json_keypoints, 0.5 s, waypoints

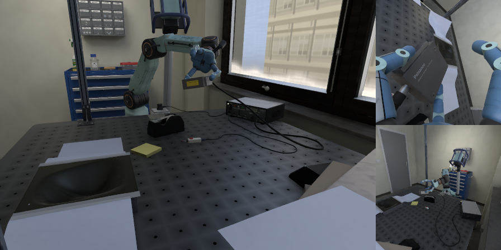R 702 133 266, 79 -52 -33, -42 -85 33, 96, tips 0 -49 146, 57 33 147, -47 27 147. Camera 1463 -157 338, -90 30 -30, 32 95 0
{"arm": {"points": [607.9, 195.7, 305.7, 726.8, 182.4, 246.7, 677.9, 84.2, 284.6], "thumb": [0.0, -48.7, 146.2], "index": [56.6, 32.7, 146.6], "middle": [-46.5, 27.5, 146.6]}}

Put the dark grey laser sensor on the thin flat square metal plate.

{"arm": {"points": [457.3, 224.1, 312.2, 561.9, 180.5, 248.2, 501.2, 106.1, 279.3], "thumb": [0.0, -34.1, 144.2], "index": [56.4, 33.1, 146.9], "middle": [-32.0, 11.4, 144.5]}}
